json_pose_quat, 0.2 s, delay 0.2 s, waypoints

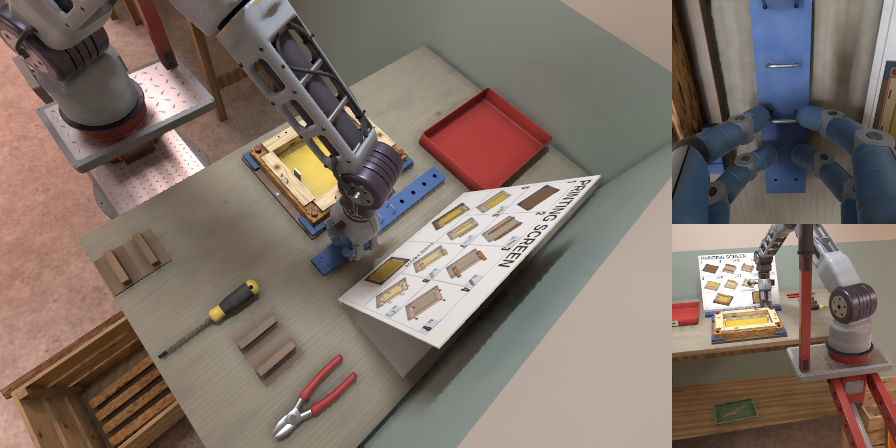R 889 229 855, 0 0 -100, 100 0 0, 21, tips 18 -19 146, 18 18 146, -18 14 145, -18 -14 145. Base. Camera 1036 -15 1505, -27 35 -90, 65 75 10
{"arm": {"position": [0.889, 0.229, 0.855], "rotation": [0.001, -0.707, -0.707, 0.000], "gripper": 0.021, "thumb": [0.018, -0.019, 0.146], "index": [0.018, 0.018, 0.146], "middle": [-0.018, 0.014, 0.145], "ring": [-0.018, -0.014, 0.145]}, "base": [0.000, 0.000, 0.000]}

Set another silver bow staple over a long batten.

{"arm": {"position": [0.889, 0.229, 0.866], "rotation": [0.000, -0.707, -0.708, -0.001], "gripper": 0.006, "thumb": [0.018, -0.016, 0.145], "index": [0.018, 0.014, 0.145], "middle": [-0.018, 0.013, 0.145], "ring": [-0.018, -0.013, 0.145]}}
